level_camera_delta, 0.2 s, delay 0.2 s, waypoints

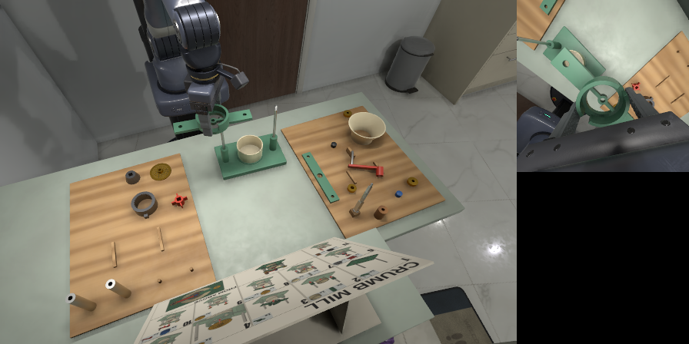R -110 491 506, 0 100 -1, -16 -1 -99, 79. Base. Camera 1582, 0 82 58, 100 0 0

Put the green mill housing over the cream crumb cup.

R562500555501500499493 B500500500
